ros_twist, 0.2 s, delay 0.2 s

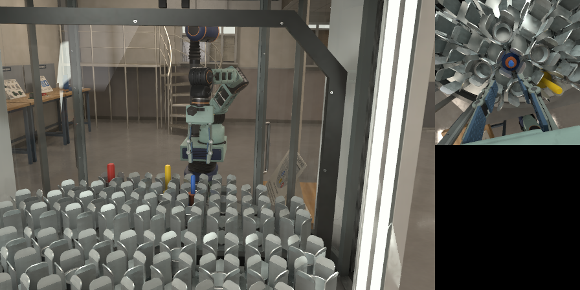R 48 -642 421, 0 -10 -99, -100 -3 0, 49. Base. Camera 214 -1937 779, -8 97 -23, 100 8 2

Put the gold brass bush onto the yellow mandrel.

twist: {linear: {x: 0.113, y: 0.216, z: 0.036}, angular: {x: 0.08, y: 0.02, z: -0.16}}
gripper: {position: 0.057}
cmd_vel: {linear: {x: 0.000, y: 0.000}, angular: {z: 0.00}}
